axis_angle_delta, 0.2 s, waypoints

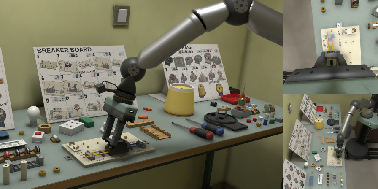R 737 88 62, 22 19 -96, 65 -76 0, 38. Camera 601 1122 500, 5 -96 -27, -99 -7 9

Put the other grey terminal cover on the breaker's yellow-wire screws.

position: 0.0 0.0 -0.7; gripper: 2.8
